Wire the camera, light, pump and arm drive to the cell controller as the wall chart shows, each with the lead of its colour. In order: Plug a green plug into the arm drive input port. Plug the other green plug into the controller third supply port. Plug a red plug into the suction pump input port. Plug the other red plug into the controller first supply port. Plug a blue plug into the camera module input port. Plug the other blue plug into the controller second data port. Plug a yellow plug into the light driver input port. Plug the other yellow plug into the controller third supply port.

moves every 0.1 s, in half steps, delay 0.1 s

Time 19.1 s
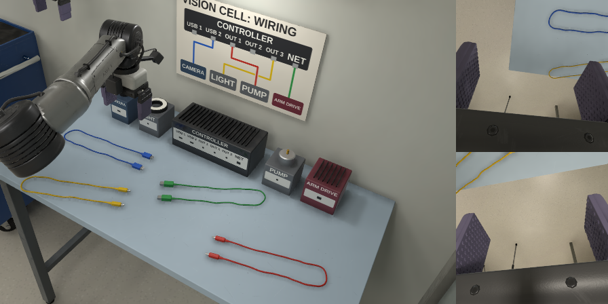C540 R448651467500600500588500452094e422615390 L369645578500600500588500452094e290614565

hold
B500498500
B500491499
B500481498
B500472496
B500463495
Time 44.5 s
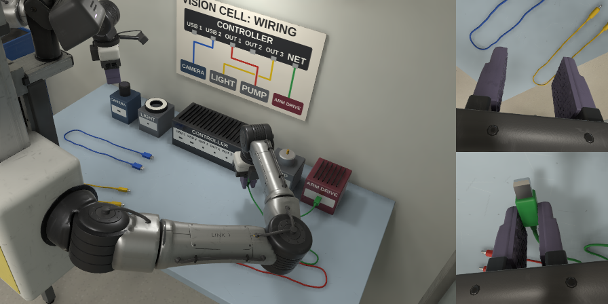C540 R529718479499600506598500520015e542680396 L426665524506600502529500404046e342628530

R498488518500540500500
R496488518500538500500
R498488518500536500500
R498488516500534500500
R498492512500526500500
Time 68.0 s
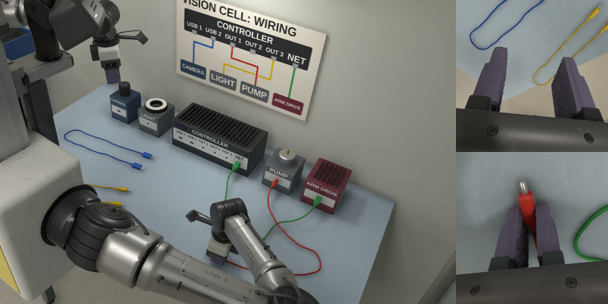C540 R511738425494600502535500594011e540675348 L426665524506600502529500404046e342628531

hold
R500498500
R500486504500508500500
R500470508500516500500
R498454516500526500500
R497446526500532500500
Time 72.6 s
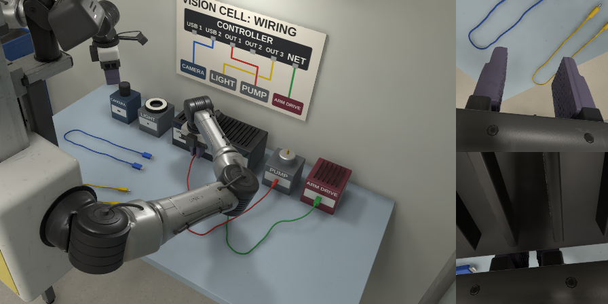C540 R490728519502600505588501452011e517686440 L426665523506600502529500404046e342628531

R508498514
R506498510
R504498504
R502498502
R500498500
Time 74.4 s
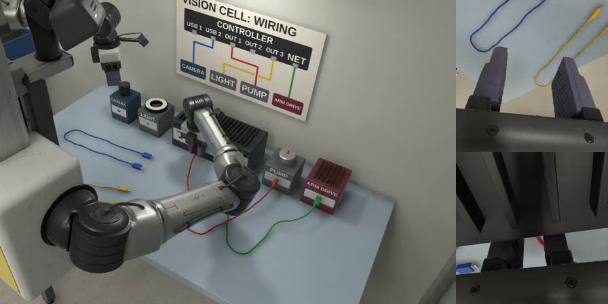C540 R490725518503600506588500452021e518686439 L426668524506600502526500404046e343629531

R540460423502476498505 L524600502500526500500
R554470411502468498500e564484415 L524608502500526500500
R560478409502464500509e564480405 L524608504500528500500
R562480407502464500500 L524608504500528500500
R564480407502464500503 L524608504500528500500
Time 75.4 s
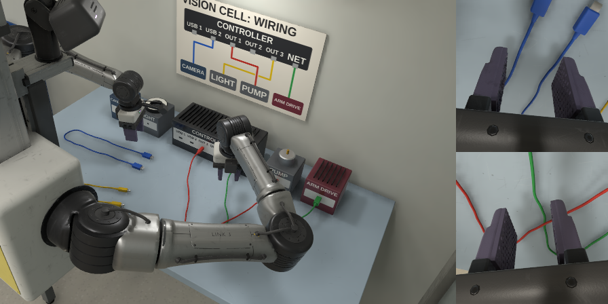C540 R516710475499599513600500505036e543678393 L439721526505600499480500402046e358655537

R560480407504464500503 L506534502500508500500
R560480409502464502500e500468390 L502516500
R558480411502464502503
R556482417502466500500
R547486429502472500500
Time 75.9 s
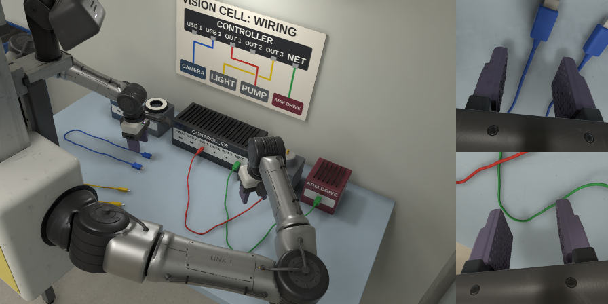C540 R532704451494599515593500537045e545671364 L441730526506600499472500404046e360660537

R535490449502480502500
R521492472502488502500
R508496488500496500500
hold
hold
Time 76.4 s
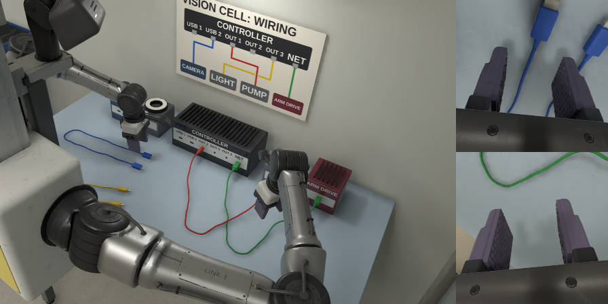C540 R540702439491598515585500552045e542667351 L440730526506600499472500404046e360660537

hold
L510508496500508500490
L518516492500514500481
R502500500 L520528490500516500500
L516532492500516500500
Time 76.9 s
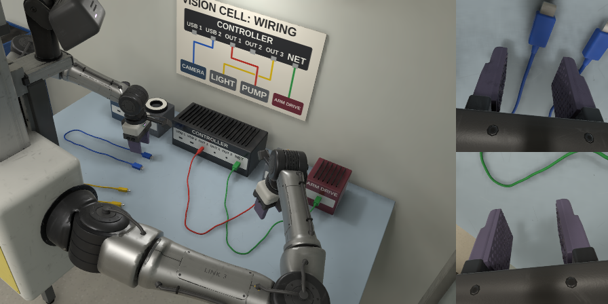C540 R540702439491598515586500552045e542667351 L442731526506600498468500405046e362661537

L508532494
L504524498
L500512500
L500504500
hold
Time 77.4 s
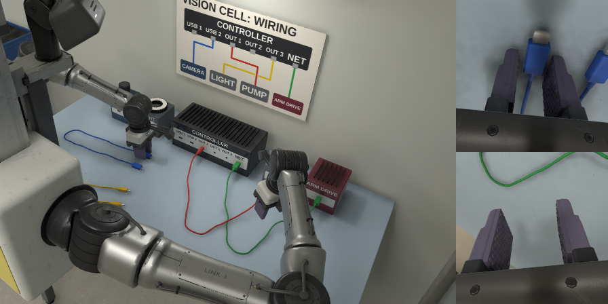C540 R540702439491598515586500552045e542667351 L444738524505600498461500408027e366665536

L500500500500500500473
hold
hold
hold
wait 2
L500498500
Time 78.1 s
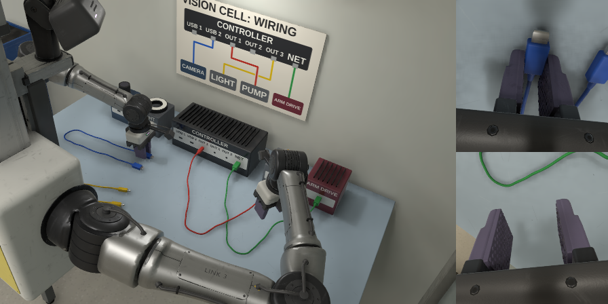C540 R540702439491598515586500552045e542667351 L444738524506600498461500408017e365665537

L500484500500492500500
L498466502500484500500e492474502
L494452506500474500500
L488448512500466500500
L482456516500462500500
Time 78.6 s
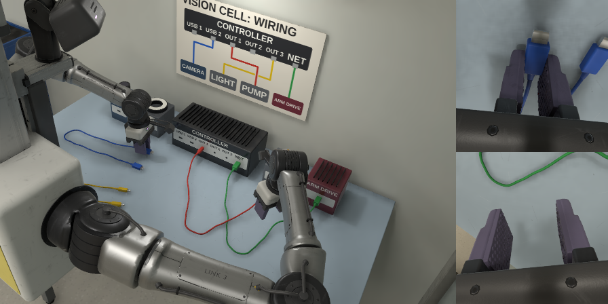C540 R540702439491598515586500552045e542668351 L444733525506600499468501405017e364661537

L478470518500462500500
L476480520500460500500
L476486520500460500500
L474490523500460500500
L474492523500462500500e472492501
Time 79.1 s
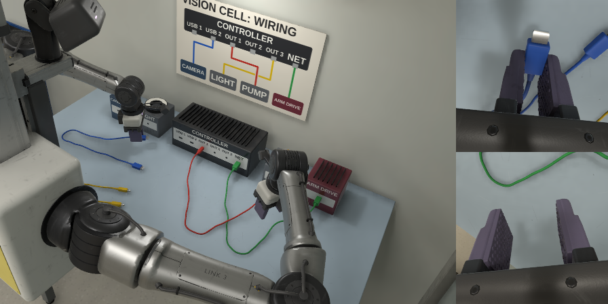C540 R540702439491598515586500552045e542668351 L438724530506600501507501400017e357657537

L472492523500462500500e474488499
Re500500500 L474492525500460500500
L472494523500460500500
L472488525500460500500
L472496523500462500500
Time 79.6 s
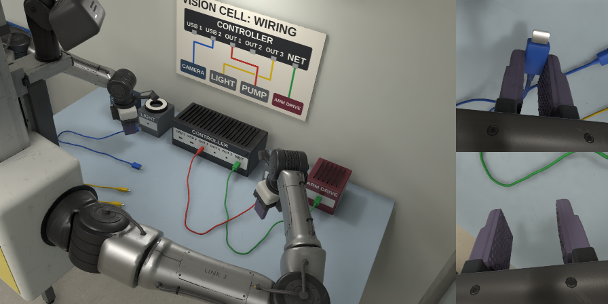C540 R540702439491598515586500552045e542667351 L432722535506600503538500408017e350654537

L474492523500462500500
L474492523500462500500
L476492520500464500500
L482494516500474500500
L488496510500482500500
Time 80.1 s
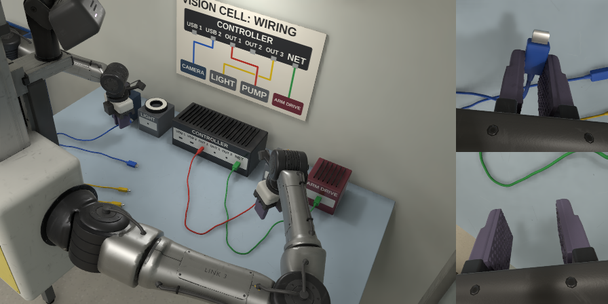C540 R540702439491598515586500552045e542667351 L424720542505600505570500429017e343654536

L494500506
L498500502
hold
hold
hold
L484508512500492500500
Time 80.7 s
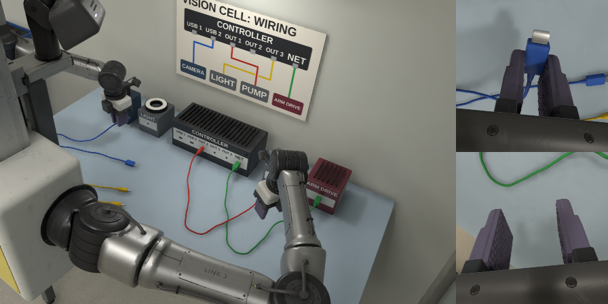C540 R540702439491598515586500552045e542667351 L423719543504600505576500435017e341654536

L467516529500486500500
L447522545500478500500
L441526551500476502500
L453528551500478502500e474508495
L471524545500484500500
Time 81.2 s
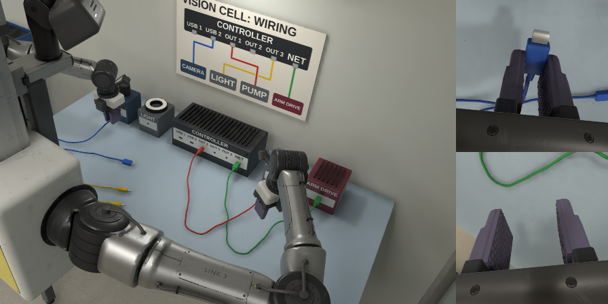C540 R540702439491598515586500552045e542667351 L413724551503600505584500446017e334657535

L493514534
L504508524500498500500
L510502516
L508500514
L508500516
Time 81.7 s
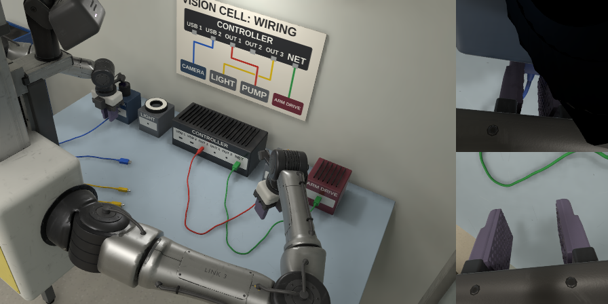C540 R540702439491598515586500552045e542667351 L411727559503600505588500452017e334658535

L508500516
L510500518
L512500522
L512500520
hold
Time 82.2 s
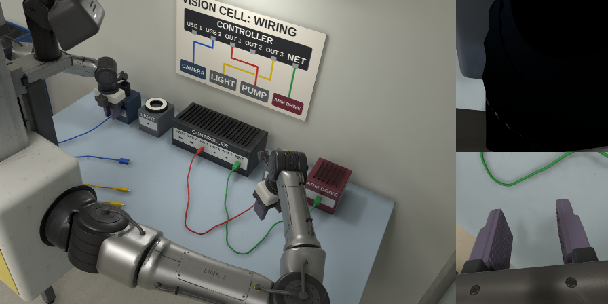C540 R540702439491598515586500552045e542667351 L412727562502600504588500452017e337659535

L504500508
L502500502
L500500500
L500500498
L500498496
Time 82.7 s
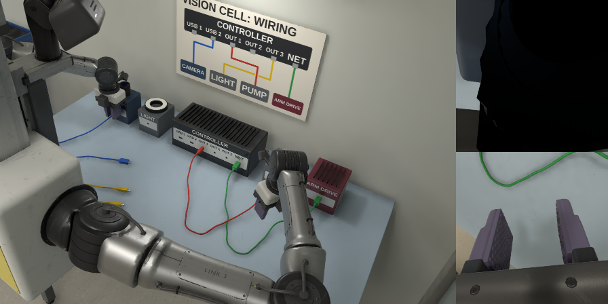C540 R540702439491598515586500552045e542667351 L412727562502600505588500452017e337659535

hold
hold
hold
L500498496500500500510
hold
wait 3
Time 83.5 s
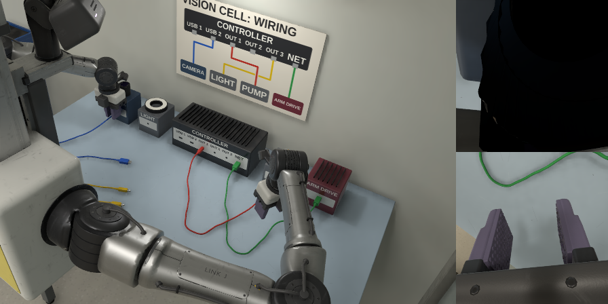C540 R540702439491598515586500552045e542667351 L412727562502600505588500452020e336659535

hold
L498490496500502500500
L494474488500506500500
L492464476500514500500
L495464462500524500500e480478494
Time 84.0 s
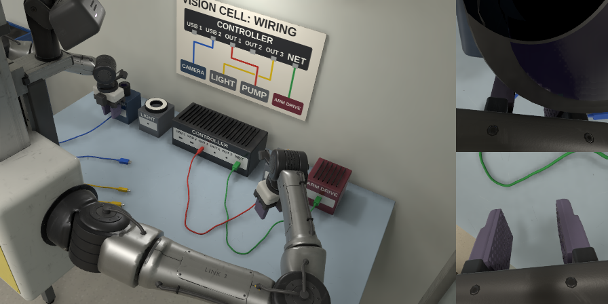C540 R540702439491598515586500552045e542667351 L412724560503600505586500449027e335658535

L503474452500532500506e488480496
L511488448500534500500
L515500448498536500509
L515506448498536500500
L515506448500536500510
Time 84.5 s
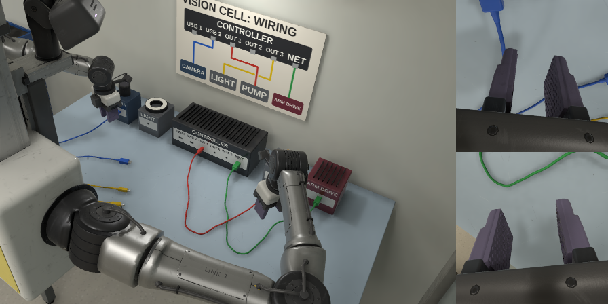C540 R540702439491598515586500552045e542667351 L413720547504600504568500426034e332654534

L515506448500536500500
L517506450500536500503
L517506450500536500500
L515508448500536500500
L515512448500536500500e520498504
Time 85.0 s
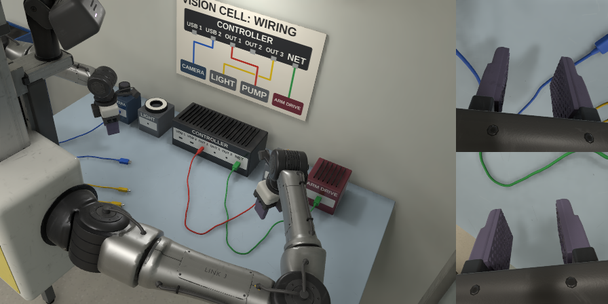C540 R540702439491598515586500552045e542667351 L418721534505600503540501408043e335655535

L515516448498536500504
L515518450498536500500
L515522450500536500500
L515528452500534500500
L511526462500528500500
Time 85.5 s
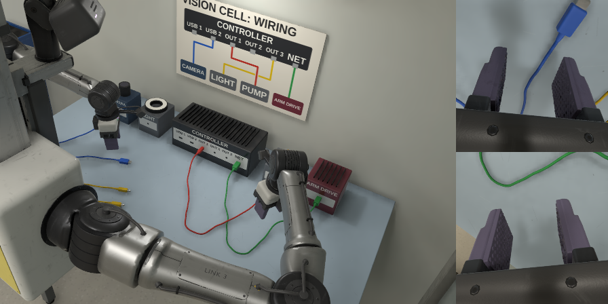C540 R540702439491598515586500552045e542667351 L422726520506600501508501400047e341657536

L507518474500518500500
L504510484500510500500
hold
hold
hold
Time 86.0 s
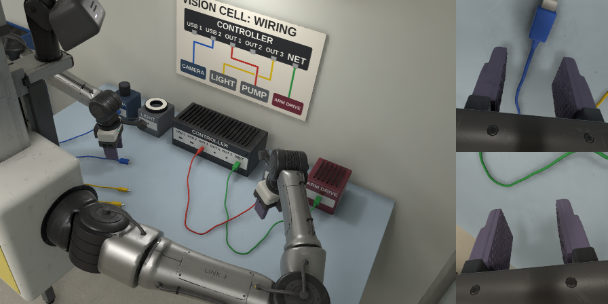C540 R540702439491598515586500552045e542667351 L423730515506600500496500400047e345659537

hold
L508508500500508500489
L516518498500514500481
L518528496500516500500
L516534496500514500500
L510532498e516510502
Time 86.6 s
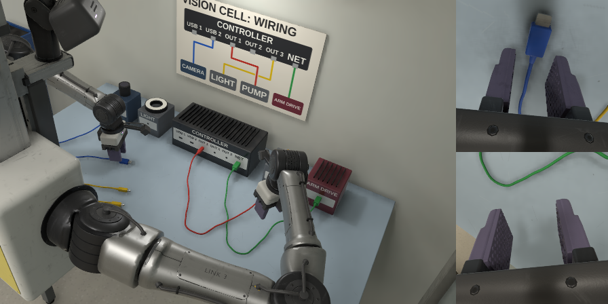C540 R540702439491598515586500552045e542667351 L426734515506600500487500401028e348661537

L502524500
L500512500500500500500
L500504500
hold
L500500500500500500473
hold
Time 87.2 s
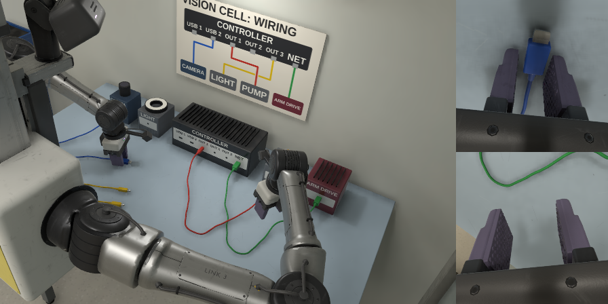C540 R540702439491598515586500552045e542667351 L427738515506600499485500401028e351663537

hold
hold
hold
hold
L500496500
L502480500500492500500
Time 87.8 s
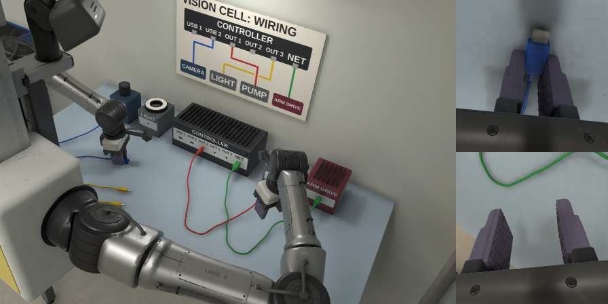C540 R540702439491598515586500552045e542667351 L427738515506600499485500401017e351663537

L504462502500484500500
L510448504500476500500
L518444504500470500500
L528452503500466500500
L536464505500464500500
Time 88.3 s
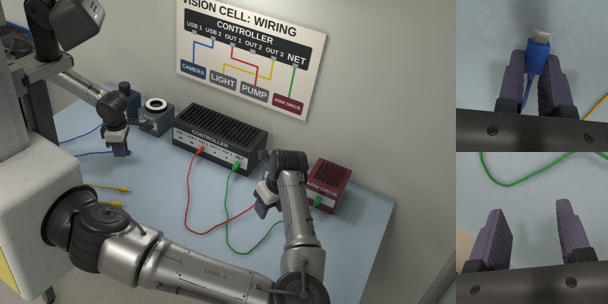C540 R540702439491598515586500552045e542667351 L429728515506600500501500400017e351658537

L540474507500462500500
L542480507500462500500e538486499
L542482507500462500500e542484497
L544482507500464498500
L542482507500464498500
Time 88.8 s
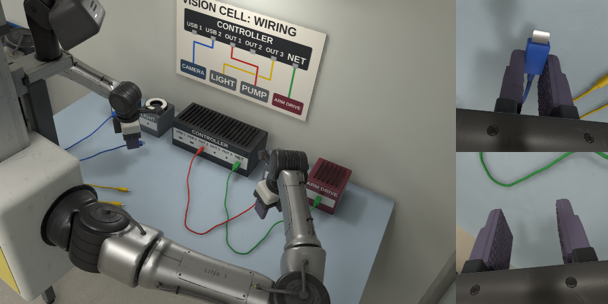C540 R540702439491598515586500552045e542667351 L439721517505600502534500406017e360655537

L542482507500462500500
L544484507500462500500
L544482507500464500500
L540482507502466500500
L536486505502468500500
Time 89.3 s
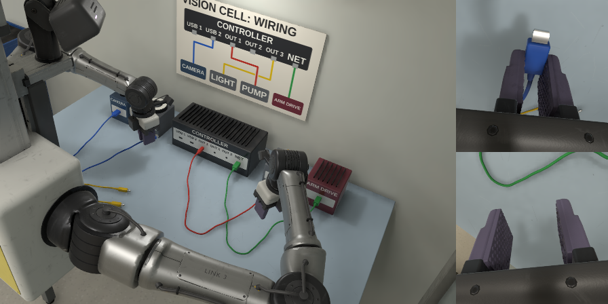C540 R540702439491598515586500552045e542668351 L450716519505600504564500423017e370653536

L528490503500476500500
L518492504500484500500
L508496502
hold
L500500500
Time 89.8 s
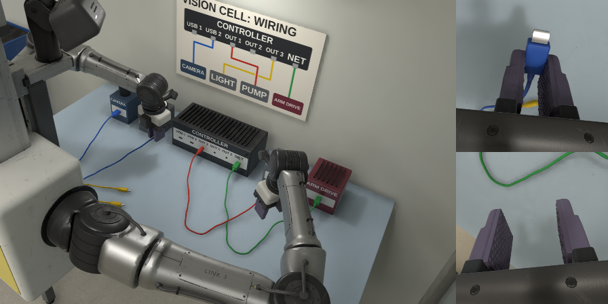C540 R540702439491598515586500552045e542668351 L457714520504600505577500437017e377652534

hold
L504500500500498500500
L518508498500494500500
L538518495498490500500
L558526493500486500500e562512483
L572532491500482500500e572514477
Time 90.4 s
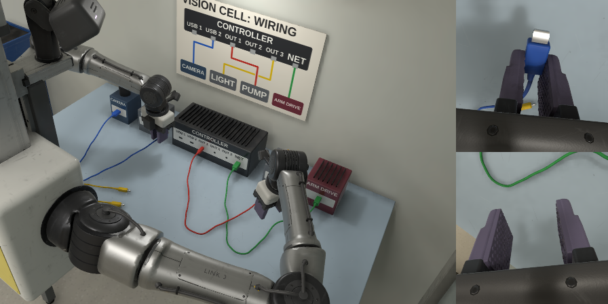C540 R540702439491598515586500552045e542668351 L460716520503600505580500440017e380654533

L574534492500480498500
L566538499500482498500
L544536507
L524532514500496500500
L512522518
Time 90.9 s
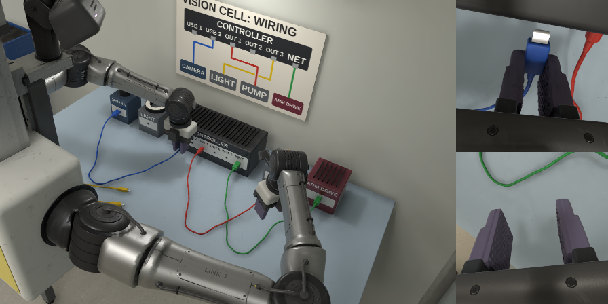C540 R540702439491598515586500552045e542667351 L477724519503600505587500452017e397660527

L508510516
L508502514
L508500514
L508500514
L508500516
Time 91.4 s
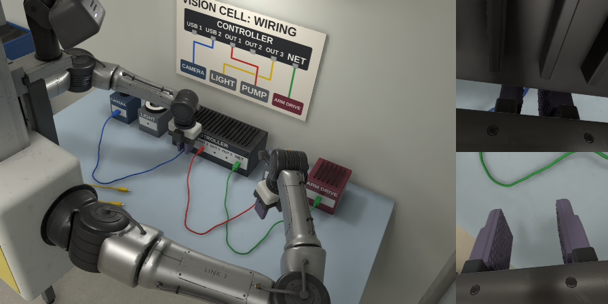C540 R540702439491598515586500552045e542667351 L480727523503600505588500452017e399662526

L512500522
L514500524
hold
hold
L506500510
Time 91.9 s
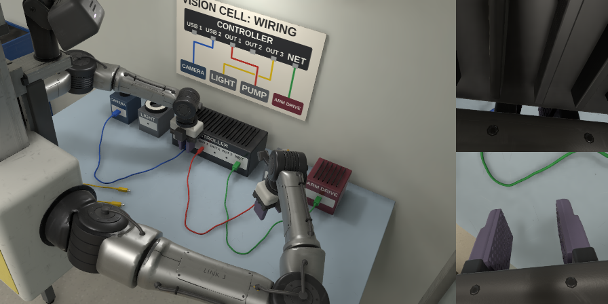C540 R540702439491598515586500552045e542667351 L481727525502600504588500452017e401663526

L502500504
L502500500
L500500498
hold
hold
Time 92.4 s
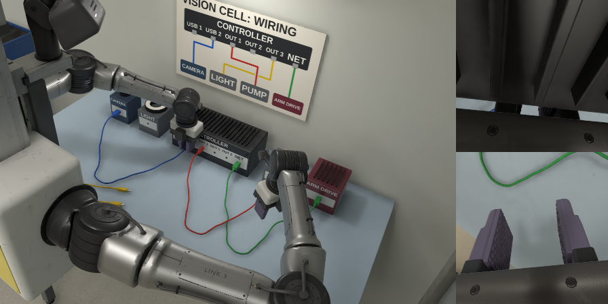C540 R540702439491598515586500552045e542667351 L481727525503600505588500452017e400663526

hold
hold
L500498498500500500510
hold
hold
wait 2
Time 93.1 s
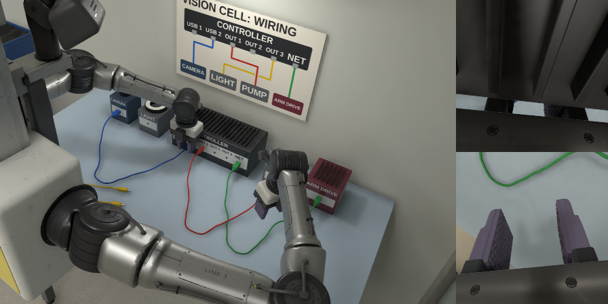C540 R540702439491598515586500552045e542667351 L481727524503600505588500452027e400663526

hold
L496490494500502500500
L492470486500506500500
Re500500500 L479460474500516500503e478466510
L459464461500528500500
L443478451500534500506
L435492447500538500500
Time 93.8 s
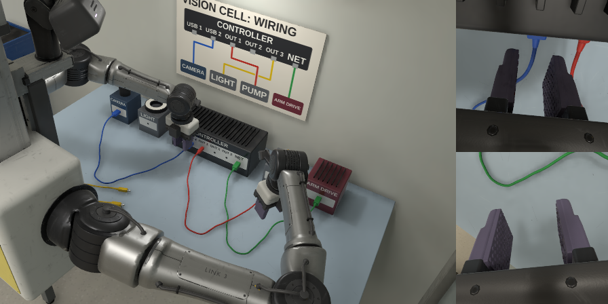C540 R540702439491598515586500552045e542667351 L476720519504600505582500442030e395657528

L431502447500540500503
L431506449500540502500e452490517
L431506449500540502504e454488515
L431506449498540500500
L431506449498540500503
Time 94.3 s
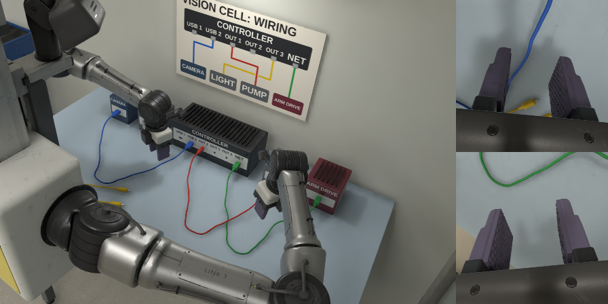C540 R540702439491598515586500552045e542667351 L459720506505600504557500418040e383654533

L431506449500540502500
L431508449500540502500
L433514449500540500500
L433524449500538500503e472506507
L435534451498536500500
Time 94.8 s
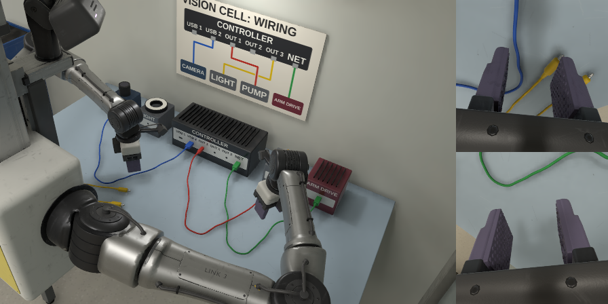C540 R540702439491598515586500552045e542667351 L441722492506600502523500403043e372655536

L447534459498532502500
L461528471500522502500
L478518484500512500500
hold
L498502498500502500500
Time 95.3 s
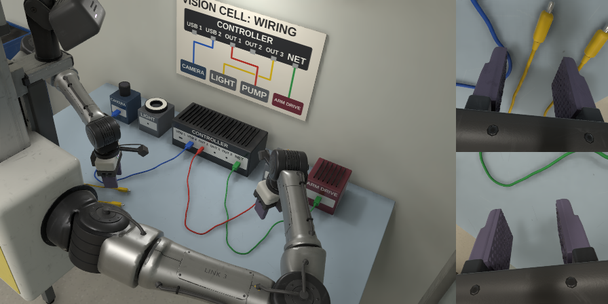C540 R540702439491598515586500552045e542667351 L429729483506600500500500400046e369659536

hold
R500500500
L502502500500502500491
L508508500500506500500
L512514498500510500480
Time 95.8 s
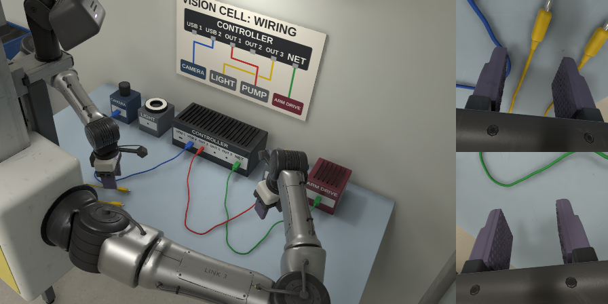C540 R540702439491598515586500552045e542667351 L429730483506600500498500400046e369660536

L514516498500514500500
L512520498500512500488
L508526498500510500500
L506528500
L502522500
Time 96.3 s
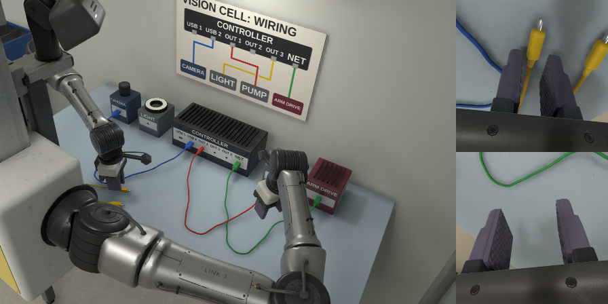C540 R540702439491598515586500552045e542667351 L431735482506600499488500401021e372663536

L500512500
L500506500
hold
L500500500
L500500500500500502479
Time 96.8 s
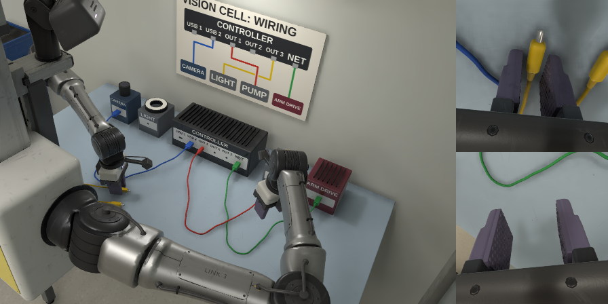C540 R540702439491598515586500552045e542667351 L432738482506600499487500401021e373665535

hold
L500500500500500500500
hold
hold
hold
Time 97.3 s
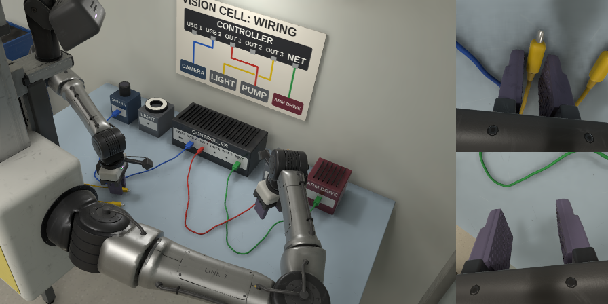C540 R540702439491598515586500552045e542667351 L432738482506600499487500401014e373665535

hold
hold
L500490502500496500500
L502472504500490500500
L504454512500482500500e494464502
L508444520500474500500
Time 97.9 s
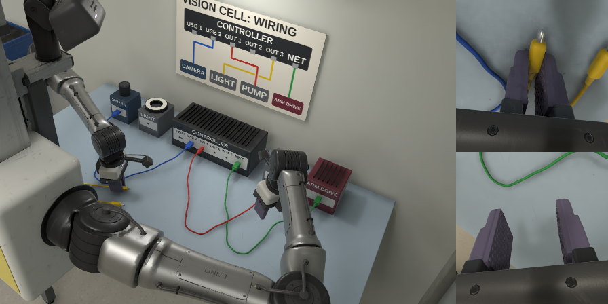C540 R540702439491598515586500552045e542667351 L432737482506600499490500401011e372664536

L513448532500466500500
L517462544500464500500
L521476552500464500500
L525486557500464500500
L525490559500464500500
